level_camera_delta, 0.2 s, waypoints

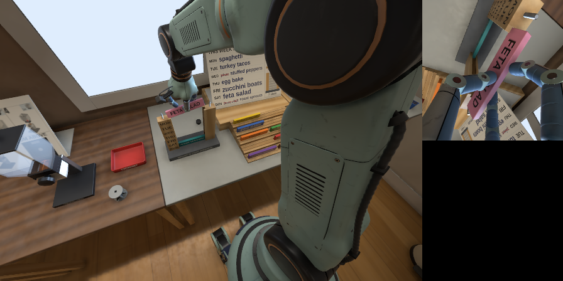R -101 421 449, -10 98 15, -33 -17 93, 31, tips 0 -2 142, 26 19 145, -31 17 147. Base. Camera 693, 0 82 57, 100 0 0

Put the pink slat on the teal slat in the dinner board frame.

R501510499500500496497t500509494i504492500m505492498 B500500500
